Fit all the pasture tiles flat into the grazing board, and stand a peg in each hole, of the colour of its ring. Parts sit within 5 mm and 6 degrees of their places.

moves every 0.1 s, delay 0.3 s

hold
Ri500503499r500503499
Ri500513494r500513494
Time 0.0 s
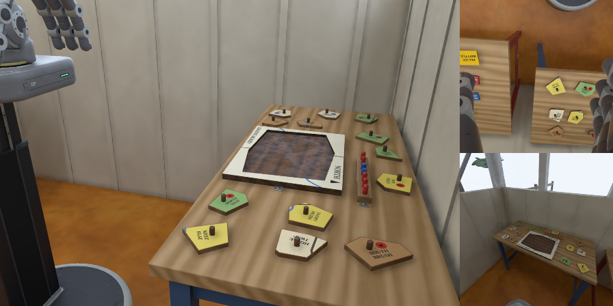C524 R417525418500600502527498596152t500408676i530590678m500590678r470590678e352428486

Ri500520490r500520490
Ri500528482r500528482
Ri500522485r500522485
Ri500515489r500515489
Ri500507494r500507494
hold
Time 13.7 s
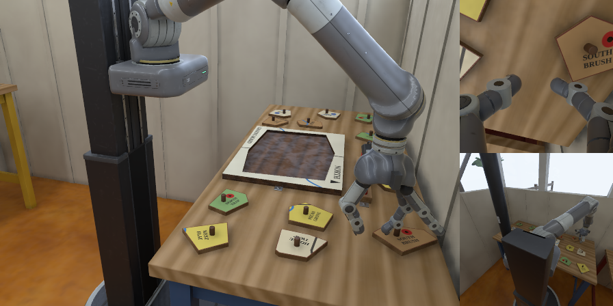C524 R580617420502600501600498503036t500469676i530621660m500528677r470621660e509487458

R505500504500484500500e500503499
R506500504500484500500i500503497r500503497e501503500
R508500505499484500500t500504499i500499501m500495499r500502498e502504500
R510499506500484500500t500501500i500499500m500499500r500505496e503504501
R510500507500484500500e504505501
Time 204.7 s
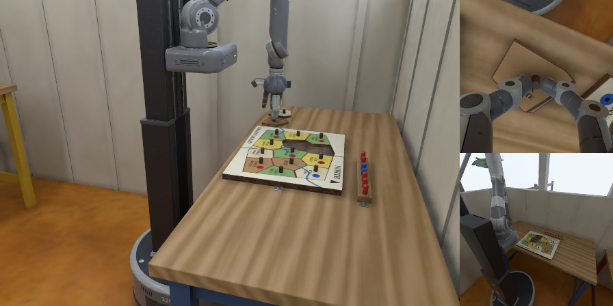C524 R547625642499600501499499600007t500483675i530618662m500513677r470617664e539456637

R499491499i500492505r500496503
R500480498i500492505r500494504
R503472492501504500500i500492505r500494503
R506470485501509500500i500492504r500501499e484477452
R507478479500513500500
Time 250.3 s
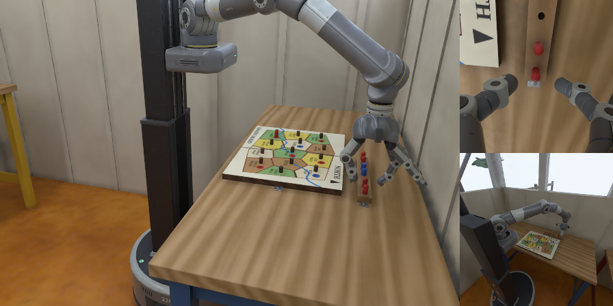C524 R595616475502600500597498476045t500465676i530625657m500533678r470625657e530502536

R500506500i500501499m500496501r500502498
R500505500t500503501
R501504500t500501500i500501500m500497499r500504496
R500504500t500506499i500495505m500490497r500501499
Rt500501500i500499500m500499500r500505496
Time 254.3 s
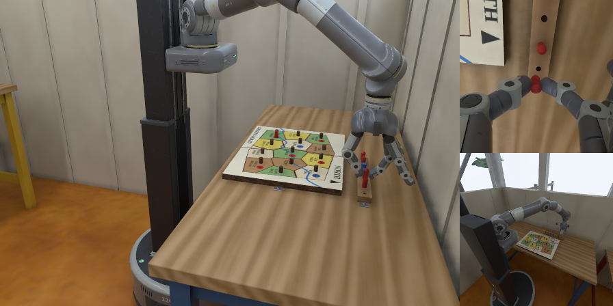C524 R593611477502600500597498475008t500482675i530594676m500514677r470603673e528494537

R463500523501502500500
R462499523500502500500
R462499522500502500500
R462499522501502500500
R462499522501502500500
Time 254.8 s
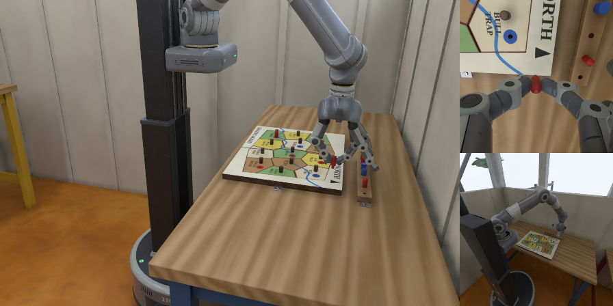C524 R573607489503600499596497472008t500482675i530594676m500514677r470603673e515472540

R463500522500503500500
R462500522500503500500
R463500523501502500500
R463501522501502500500
R463505522
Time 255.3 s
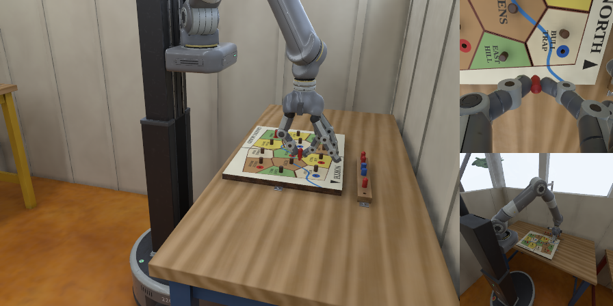C524 R552607501504600498594495468008t500482675i530594676m500514677r470603673e504459545

R466508522500501500500
R474508516
R483507510
R492504504501501501500
hold
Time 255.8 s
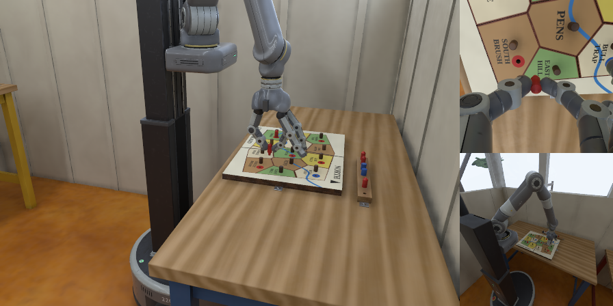C524 R531609513505600498593495465008t500482675i530594676m500514677r470603673e496451549

hold
R500503500499500500500
R500507501497499500500
R500509501
R500511501
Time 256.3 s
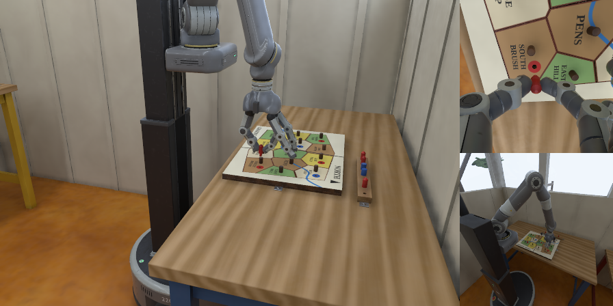C524 R527611516505600499593495464008t500482675i530594676m500514677r470603673e495451549

R499512500
R499511500
R500508500
R500506500
R500504500
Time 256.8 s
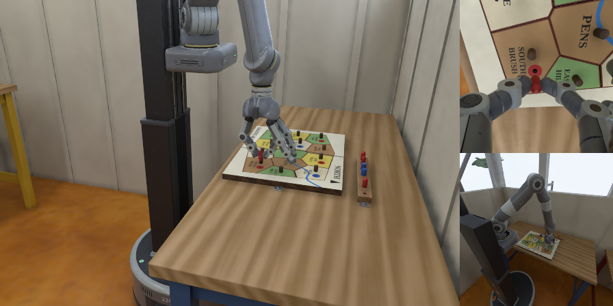C524 R526616516504600497593495464008t500482675i530594676m500514677r470603673e499454547

R500503500
hold
hold
R500500500
hold
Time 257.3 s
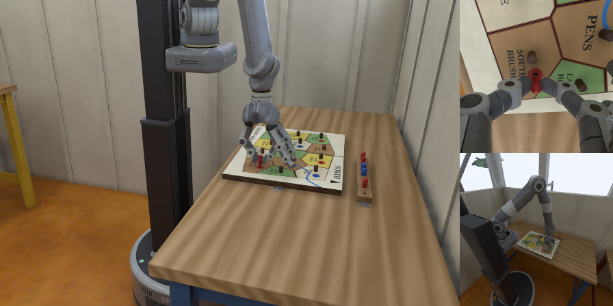C524 R526620516505600496593494464008t500482675i530594676m500514677r470603673e500457546

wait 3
R500501501
hold
R500501500
hold
R500501500
R500502500
hold
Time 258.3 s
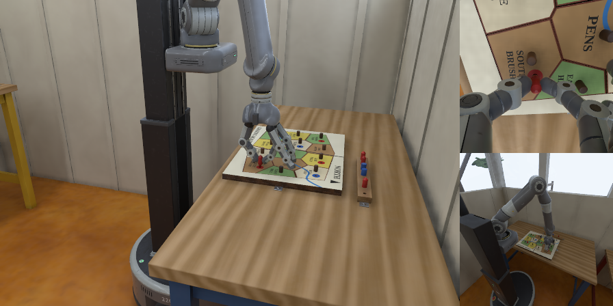C524 R527620516505600496593494464008t500482675i530594676m500514677r470603673e501457545

R500501500
R500502500
R499502500
R500502500
R500502500
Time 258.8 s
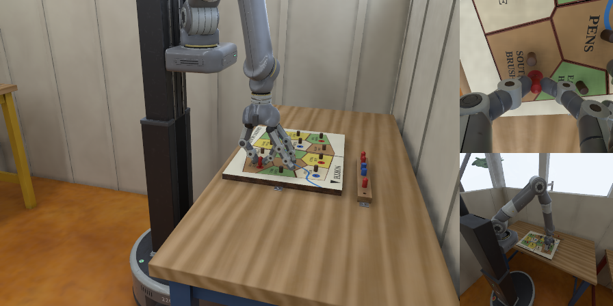C524 R526621516505600496593494464008t500482675i530594676m500514677r470603673e501458545

R500502500
R500502500
hold
R500501500
hold
